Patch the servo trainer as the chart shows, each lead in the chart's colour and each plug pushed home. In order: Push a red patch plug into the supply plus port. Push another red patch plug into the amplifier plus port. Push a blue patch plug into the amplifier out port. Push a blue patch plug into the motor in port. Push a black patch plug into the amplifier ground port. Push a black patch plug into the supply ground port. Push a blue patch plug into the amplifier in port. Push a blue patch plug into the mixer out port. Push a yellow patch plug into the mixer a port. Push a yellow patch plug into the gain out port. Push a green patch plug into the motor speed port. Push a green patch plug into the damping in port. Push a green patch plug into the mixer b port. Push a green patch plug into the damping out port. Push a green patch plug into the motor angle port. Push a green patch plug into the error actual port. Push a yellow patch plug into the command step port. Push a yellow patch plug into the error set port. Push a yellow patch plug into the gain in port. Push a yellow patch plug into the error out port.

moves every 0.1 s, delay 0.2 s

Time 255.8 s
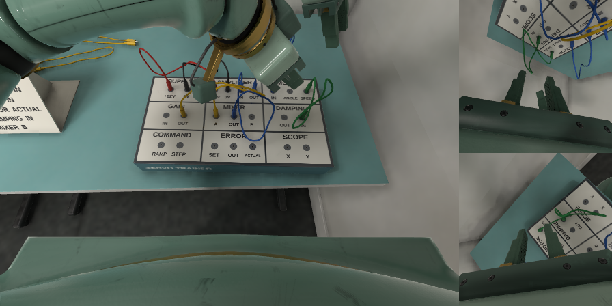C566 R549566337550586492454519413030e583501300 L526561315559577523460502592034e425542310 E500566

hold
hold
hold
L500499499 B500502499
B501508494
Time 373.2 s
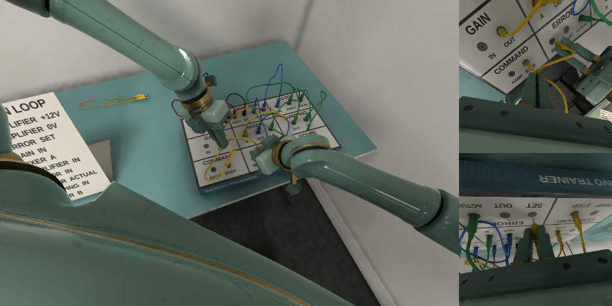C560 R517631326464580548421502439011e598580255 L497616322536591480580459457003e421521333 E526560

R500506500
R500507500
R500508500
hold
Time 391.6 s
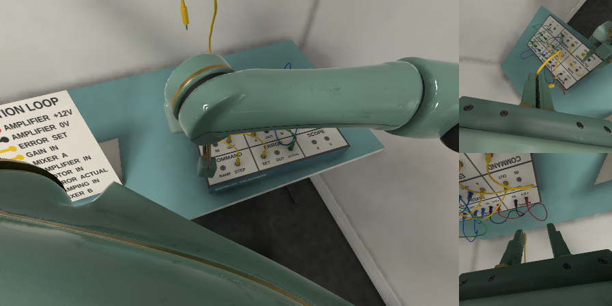C560 R484584323483581556405501470040e568540284 L485518346561576521450558436003e393491297 E526560

hold
hold
hold
hold
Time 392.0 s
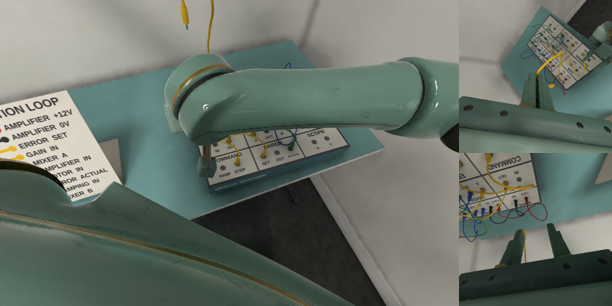C560 R484584323483581556405501470040e568540284 L485518346561576521450558436003e393491297 E526560

hold
hold
hold
hold
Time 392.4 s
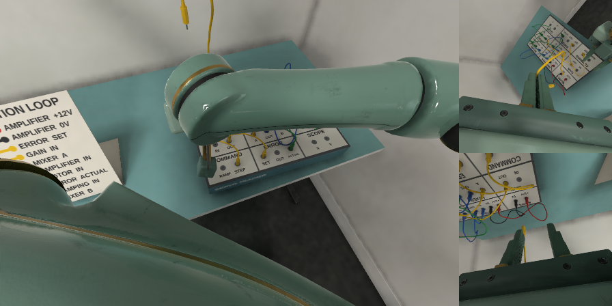C560 R484584323483581556405501470040e568540284 L485518346561576521450558436003e393491297 E526560

hold
hold
hold
hold
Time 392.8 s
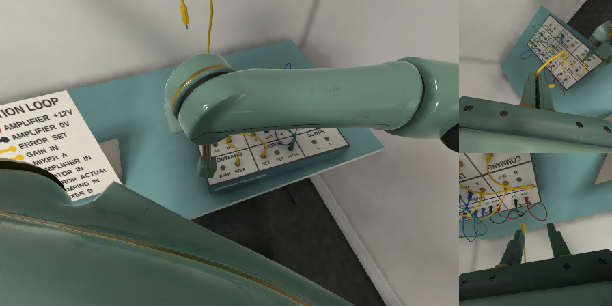C560 R484584323483581556405501470040e568540284 L485518346561576521450558436003e393491297 E526560

hold
hold
R508500501 L499499500502498499500
R515500502 L499498501505497497500
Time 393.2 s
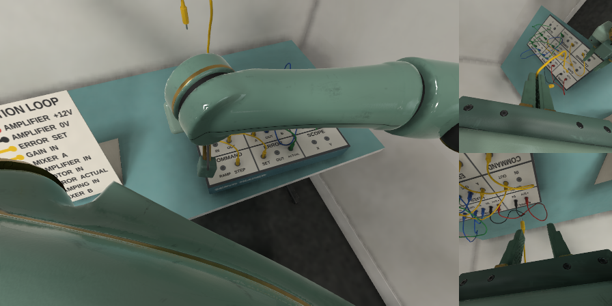C560 R484584323483581556405501470040e568540284 L485518346561576521450558436003e393491297 E526560

R518500507 L499498500506496496500
R516500511 L498498501507495496500
R509500513 L498498501506495497500
R502499512 L499498501504497498500
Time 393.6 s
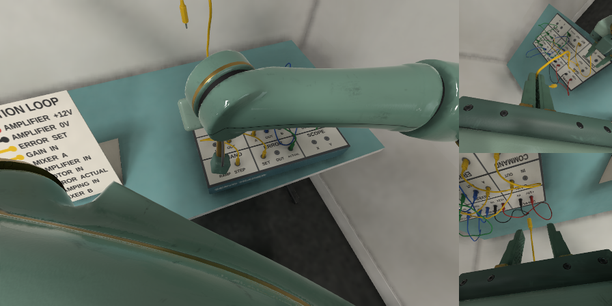C560 R491584326483581556405501470040e574541283 L484517347564570532457567439003e390493295 E526560

R499499507 L499499500502499499500
hold
hold
hold
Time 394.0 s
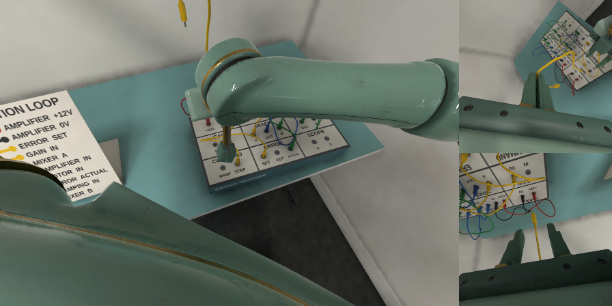C560 R491584329483581556405501470040e574541283 L484517347564568535459569440003e389494294 E526560

hold
hold
hold
hold
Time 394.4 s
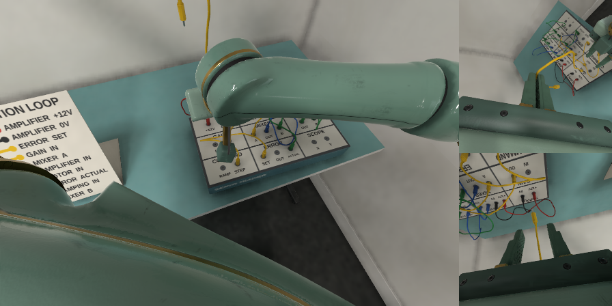C560 R491584329483581556405501470040e574541283 L484517347564568535459569440003e389494294 E526560

hold
hold
hold
hold
R498509505502500500500
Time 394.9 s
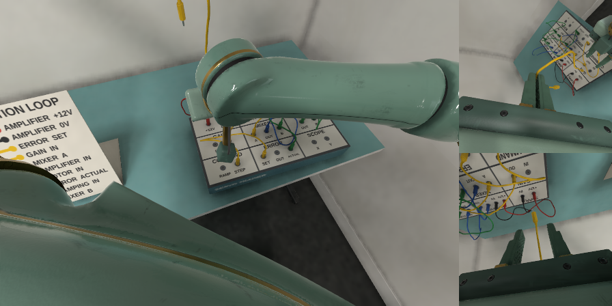C560 R491584329483581556405501470040e574541283 L484517347564568535459569440003e389494294 E526560

R496519512503500500500
R496527517504500501500
R497529520505500501500
R497525520505500501500
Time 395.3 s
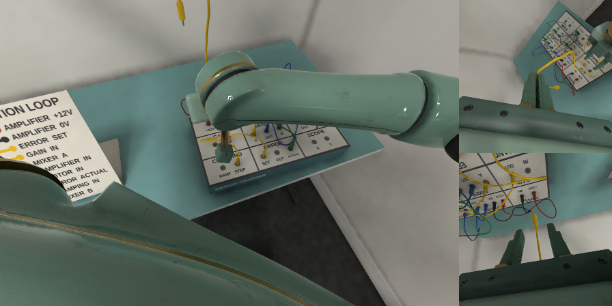C560 R489593334483579559405502470040e573547283 L484517347564568535459569440003e389494294 E526560

R496518519504500501500
R496511516
R497505513
R498501507
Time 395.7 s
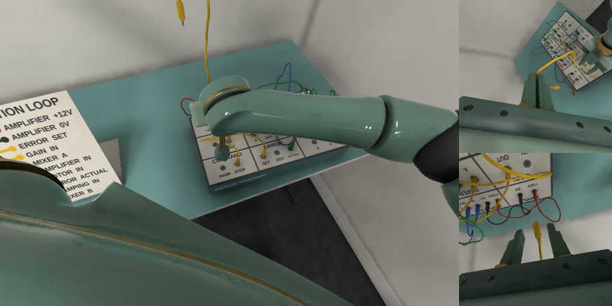C560 R488600342482576563405502470040e569554282 L484517347564568535459569440003e389494294 E526560

R499500502
hold
hold
R500499499500500500460
hold
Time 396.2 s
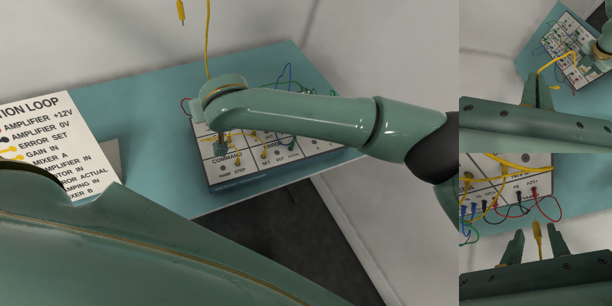C560 R487600343482576563405502470040e568554282 L484517347564568535459569440003e389494294 E526560

hold
hold
hold
R500500500
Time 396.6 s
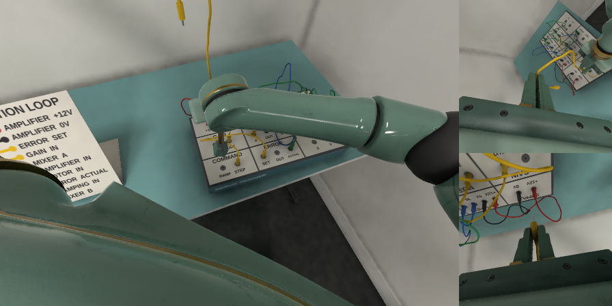C560 R487600343482576563405502470011e568554282 L484517347564568535459569440003e389494294 E526560

hold
hold
hold
R500502499 L503506500500504501500
R499506498 L506512500501509503500
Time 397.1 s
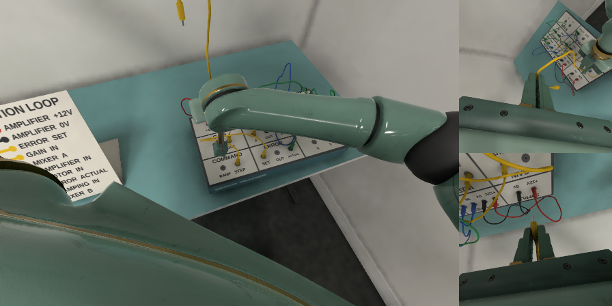C560 R487600343482576563405502470011e568554282 L484517347564568535459569440003e389494294 E526560

R499509497499500500500 L508518500501513504500
R500511496 L508521499502516505500
R501512496499499500500 L509524498502517505500
R500513497499499500500 L509524498502517505500
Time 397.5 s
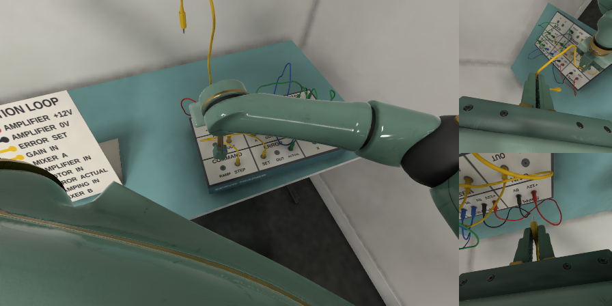C560 R487603342482576562405502470011e568556282 L487524347565572525446567449003e390496299 E526560

R500512497499500500500 L509524500503518506500
R499512497499500500500 L508524500503518505500
R500512497499500500500 L508524501503517505500
R499512497 L508522501503517505500
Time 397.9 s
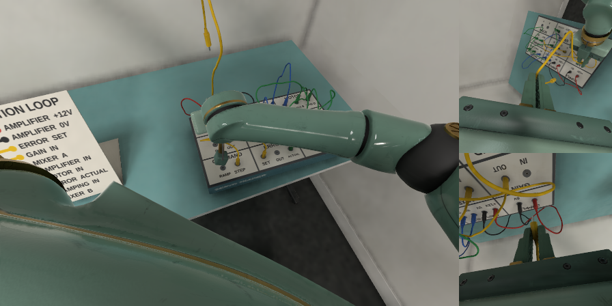C560 R487610341482577561405502469011e568559281 L491536347564577509428563471003e394498305 E526560

R500512497 L508521502504517505500
R500512497 L507521502505517504500
R500513499e498503499 L507522502505518504500
R500513500499500500500e497503499 L506523501505518504500
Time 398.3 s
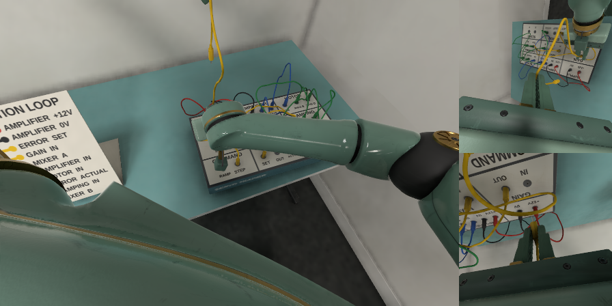C560 R487614340482578560405502469011e567562280 L494544348560580500420559490003e399499312 E526560

R500512500e498505499 L507521501505517503500
R500512499e499507498 L506520500505517503500
R501513499e499507498 L506519500506517503500
R501512499 L506518500506517502500
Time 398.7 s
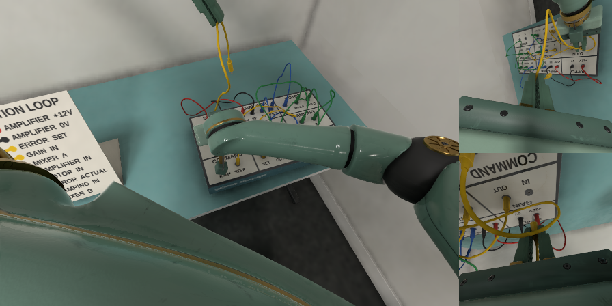C560 R487620340482578560405501469011e566564279 L497553349554584490418555516003e405501317 E526560

R500511499 L504516500506516502500
R500510499 L503514500505514502500
R500508500 L502510499504511501500
R500505500 L502507499503507500500
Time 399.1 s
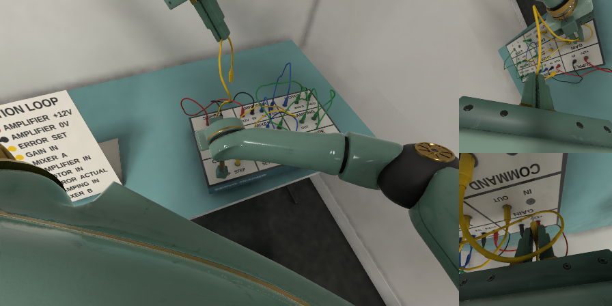C560 R487625340482578560405501469011e566567278 L499560349548586485423550539003e409503321 E526560

L501503499502504500500
R500501499
hold
hold
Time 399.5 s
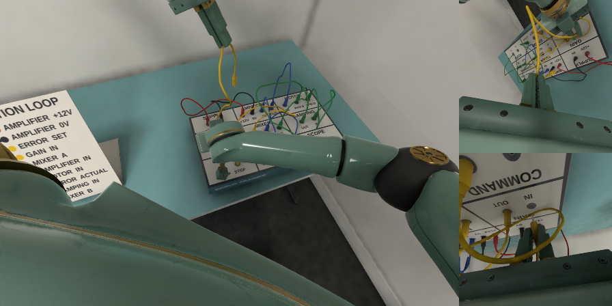C560 R487626340482578560405501469011e565568278 L499562349547587484426549546003e410504322 E526560

hold
hold
R500499500
hold
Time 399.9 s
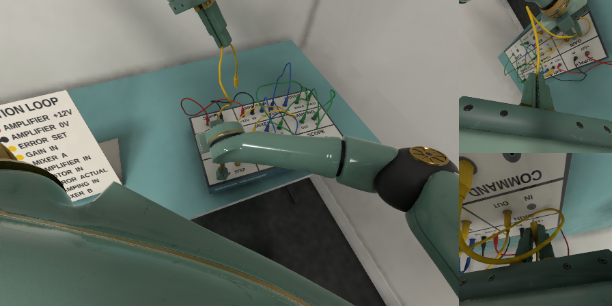C560 R487626340482578560405501469011e565568278 L499562349547587484426549546003e410504322 E526560

hold
hold
hold
hold
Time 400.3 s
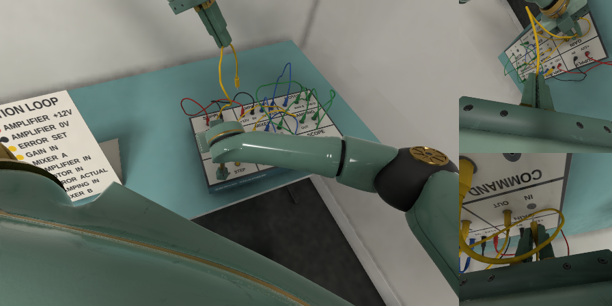C560 R487626340482578560405501469011e565568278 L499562349547587484426549546003e410504322 E526560

R499506498
R499511497
R500513498
R500512499
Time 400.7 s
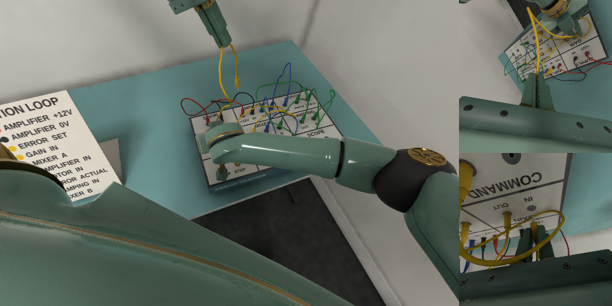C560 R487629340482578560405501469011e565569277 L499562349547587484426549546003e410504322 E526560

R500512500
R500511500
R500511501
R500511501499500500500
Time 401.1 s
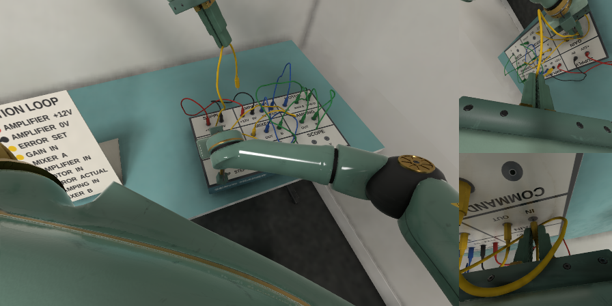C560 R487633340482578560405501469011e564572277 L499562349547587485426549546003e410504323 E526560

hold
R501507500
hold
hold
R500505500499500499514
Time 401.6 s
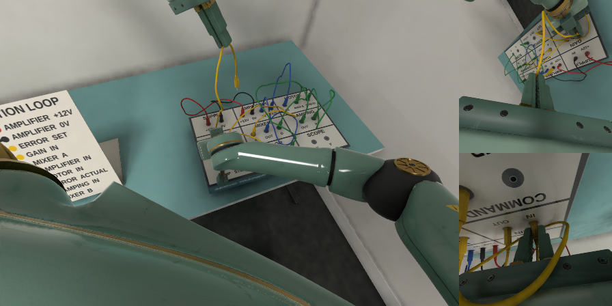C560 R487634340481578560405501469011e563572276 L499562349547587485426549546003e410504323 E526560

R500504500499500499510e497497501
R500502501
R500498500
hold
hold
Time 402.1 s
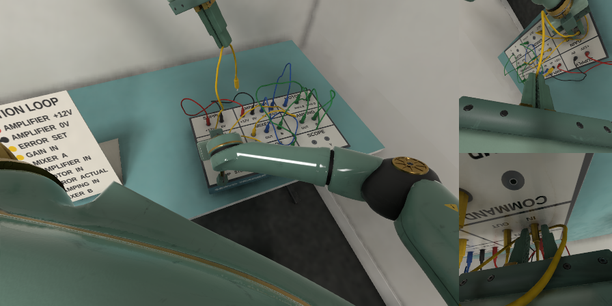C560 R487636340482579559405502469021e563572276 L499562349547587484426549546003e410504323 E526560

hold
hold
hold
R503491492
R505480484
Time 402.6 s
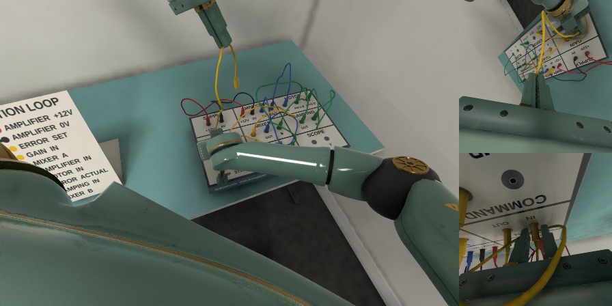C560 R487636340482579559405502469021e563572276 L499562349547587484426549546003e410504323 E526560

R507466477
R507457476500499500500e522482505
R504451481500498500500e518475507
R502450489499497500500e513472508
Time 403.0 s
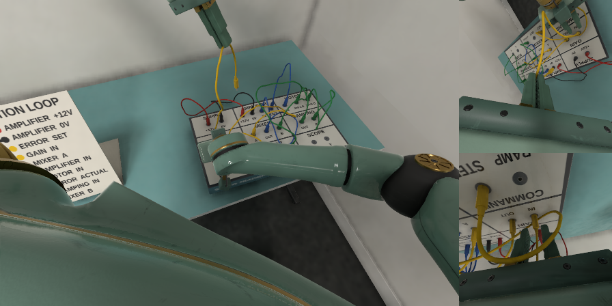C560 R489623332481578559405501468021e571568277 L499562349547587484426549546003e410504323 E526560

R504450496499495500500e513470507
R510453501499493499500e519469504
R519455509499491499500e524468500
R526459517499490499500
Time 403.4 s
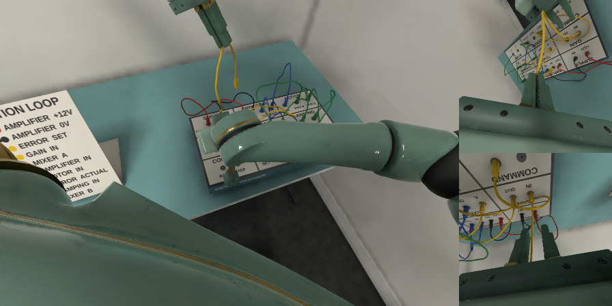C560 R492603329478579557408501462021e578555279 L499562349547587484426549546003e410504322 E526560

R531462522499489500500
R532466523498488500500
R529471523499489499500
R523475523499491499500
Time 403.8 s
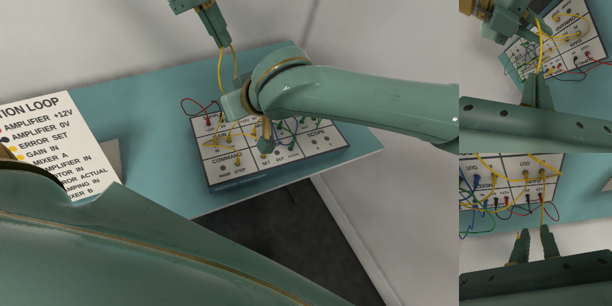C560 R505586338469581550416501446021e590545276 L499562349547587484426549546003e410504323 E526560

R511483522499493500500
R499491519500496500500
R495497510500498500500
R498498503
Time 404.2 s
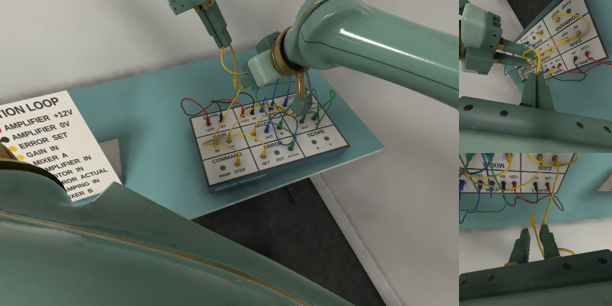C560 R509580346465581547421500439021e591541276 L499562349547587484426549546003e410504323 E526560

hold
hold
hold
R497513507502500498519
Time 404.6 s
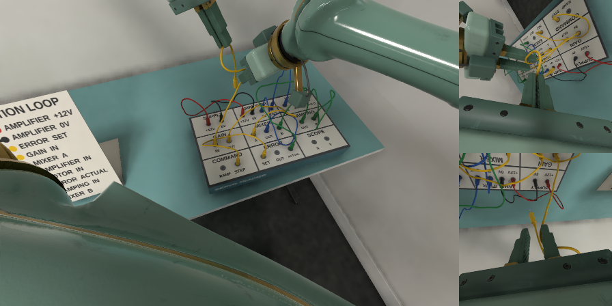C560 R508580347465581546421501439021e590541277 L499562349547587484426549546003e410504323 E526560

R494527515504500497500
R490532520505500497500
R488527520505501497500
R488518516
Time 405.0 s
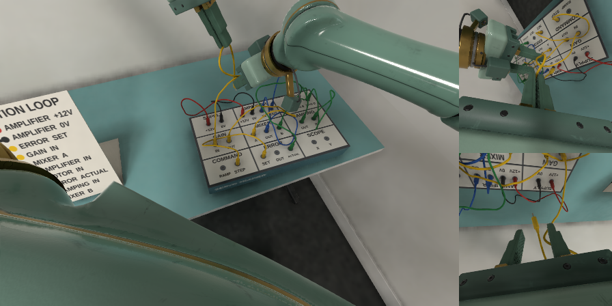C560 R506589352467580550421506439040e585546278 L499562349547587484426549546003e410504323 E526560

R489509511502500499500
R493504505
hold
hold
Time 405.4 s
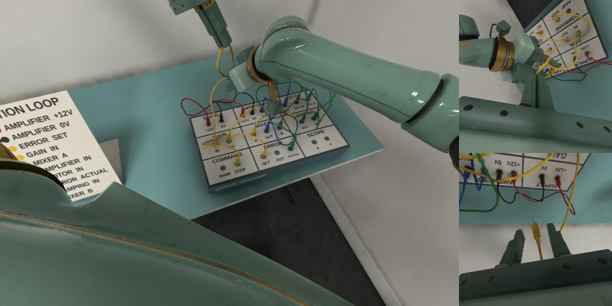C560 R502594357469580552421509439040e579550280 L499562349547587484426549546003e410504323 E526560

hold
hold
hold
R498501503504500503500
R497502505508500506500
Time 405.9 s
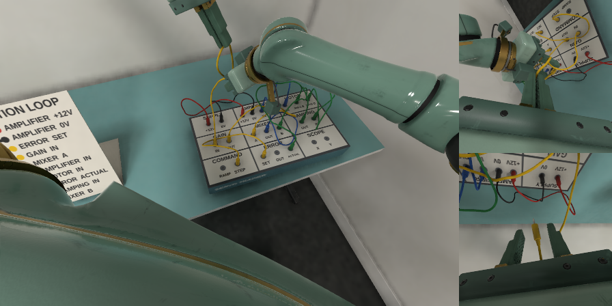C560 R502594357469579552421509439040e579550280 L499562349547587484426549546003e410504323 E526560

R498502504506500505500
R499500501
R499500500501500501500
hold
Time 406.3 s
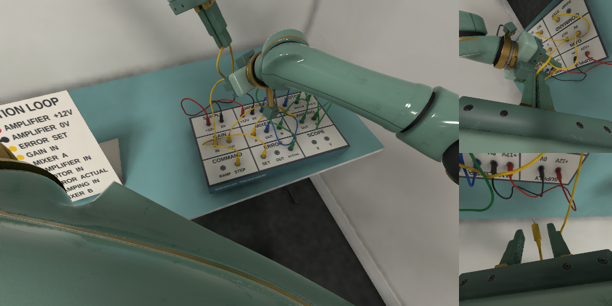C560 R501594359465574558421509440040e580553279 L499562349547587484426549546003e410504323 E526560

hold
R500499499500500500460
R500499499
hold
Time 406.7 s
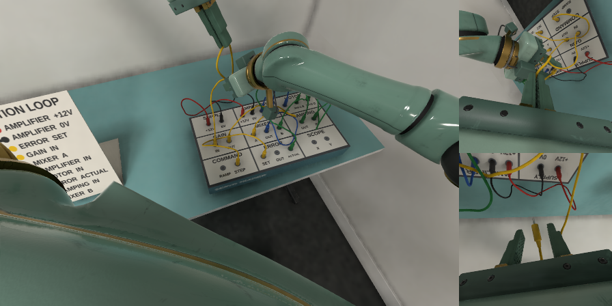C560 R501595359464573558420509440040e580554279 L499562349547587484426549546003e410504323 E526560

hold
hold
hold
R509500492 L506506495501502500500
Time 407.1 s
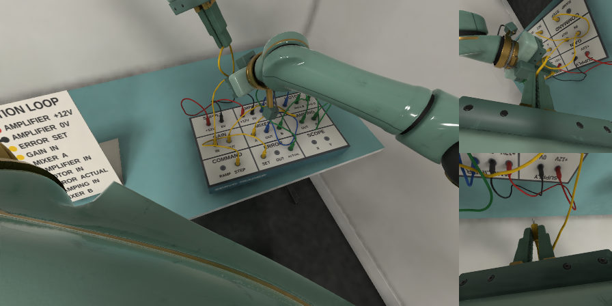C560 R501594359464573558420509440011e580554279 L499562349547587484426549546003e410504323 E526560

R519501484499500501500 L512513490502504500500e508506507
R530501475499500502500 L519518486502507499500e512506509
R536501469499500502500 L523520485503508499500e515505510
R538501466499499502500 L525523483504508498500
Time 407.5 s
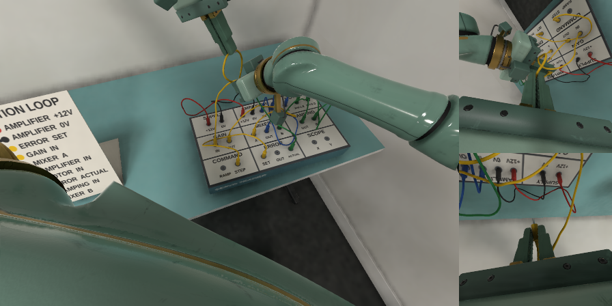C560 R510595351463573558420507440011e589555275 L505568345547587483429548552003e413505325 E526560

R538503466499499502500 L527524482504508498500
R539507467499499502500 L527527482503508498500
R538512469499499502500 L526530482503508498500
R532523473498499502500 L521537485503508498500
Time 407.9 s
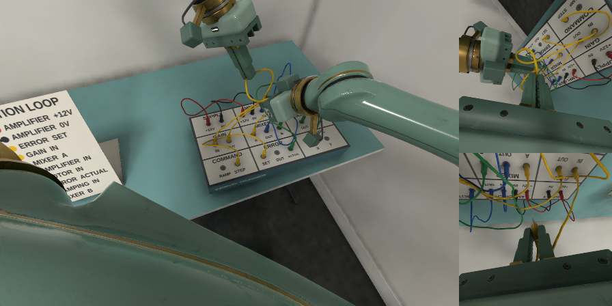C560 R524596339461572557420505440011e607557262 L515577339546587482436546561003e423507330 E526560

R524533479e518513472 L515544489503508498500
R513539489499500501500e506518482 L506549497503507498500
R504540496500500501500e497521490 L498551504503507498500
R500539499 L494548507503506498500
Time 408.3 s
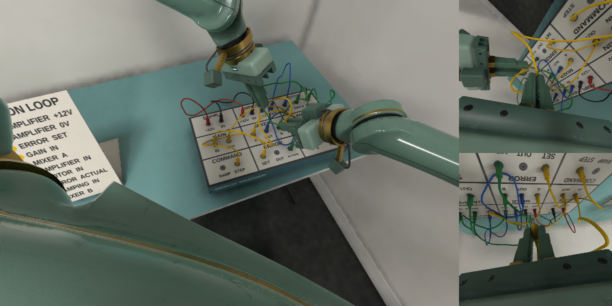C560 R534608331459572556421502439011e614562250 L521595334546587480445545570003e432515335 E526560

R500536500 L494543505502505498500e510517505
R501528500 L496534503502504499500e517503503
R501520500 L498525502502503499500e518498502
R501510499 L499513501e511498501
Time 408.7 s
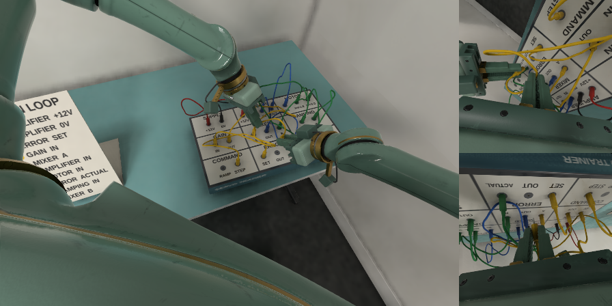C560 R535623331458572556421502439011e611570248 L520613336547586479452545576003e436523337 E526560

hold
L499499500
hold
hold
